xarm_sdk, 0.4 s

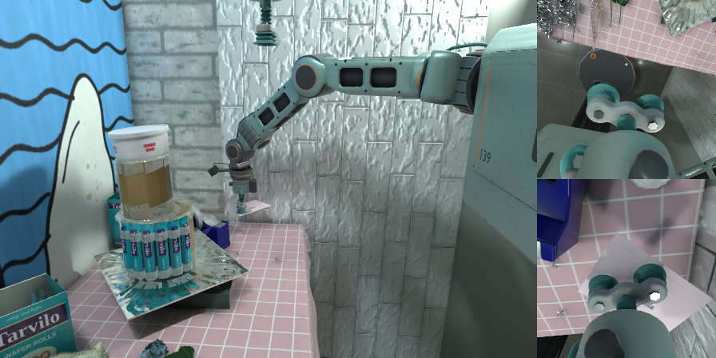R 583 -594 86, 1 -1 -100, 16 -99 1, 0. L 451 -83 541, 0 0 -100, 0 -100 0, 40. Camera 390 513 514, 9 -95 -28, -100 -10 0
right.set_servo_cartesian([582.6, -594.3, 85.6, 179.6, -0.3, 9.3])
right.set_gripper_position(0)
left.set_servo_cartesian([451.1, -83.1, 541.0, -180.0, 0.1, 0.0])
left.set_gripper_position(850)

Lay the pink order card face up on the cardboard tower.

right.set_servo_cartesian([586.4, -581.4, 144.5, 179.9, -0.1, 26.7])
left.set_servo_cartesian([451.1, -83.2, 541.1, -180.0, 0.0, 0.0])
